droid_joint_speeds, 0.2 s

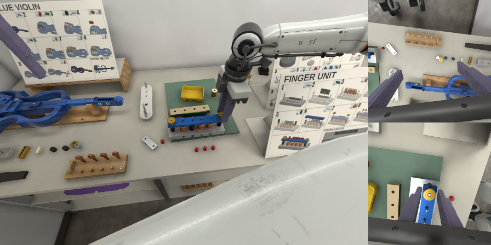R joints 109 62 -115 116 -85 79 155, 403 -290 104, -1 0 -100, -97 24 0, 36. L joints 112 37 -81 81 -75 115 -131, 483 219 346, 0 0 -100, 0 100 0, 128. Torso joints 398. Base. Head -22 53. Camera 139 -28 509, 56 -22 -80, -37 -93 0

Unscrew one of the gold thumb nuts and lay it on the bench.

[0.00, 0.00, 0.00, 0.00, 0.00, 0.00, 0.00, 0.81, 0.00, 0.00, 0.00, 0.00, 0.00, 0.00, 0.00, 0.00, 0.000, 0.000, 0.000, 0.00, 0.00, 0.00]
